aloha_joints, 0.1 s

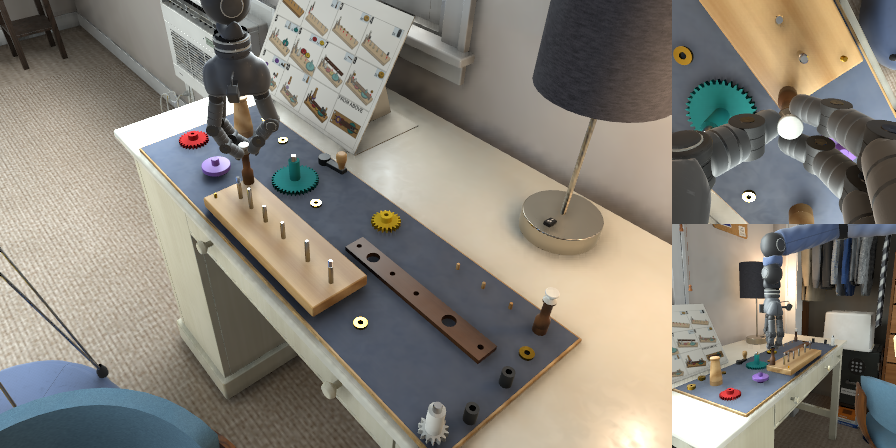R joints 103 29 -114 117 -70 2 23, 646 -89 125, 0 0 -100, -89 45 0, 0, tips 0 -13 177, 15 14 178, -15 6 177. Torso joints 706. Base. Camera 402 -949 701, 33 67 -66, 89 -45 -1
[1.794, 0.513, -1.986, 2.049, -1.216, 0.029, 0.396, 0.00, 0.000, -0.013, 0.177, 0.015, 0.014, 0.178, -0.015, 0.006, 0.177, 0.706, 0.000, 0.000, 0.000]

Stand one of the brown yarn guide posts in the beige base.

[1.779, 0.521, -1.967, 2.053, -1.235, 0.023, 0.788, 0.00, 0.000, -0.005, 0.174, 0.015, 0.009, 0.176, -0.015, 0.005, 0.176, 0.704, 0.000, 0.000, 0.000]
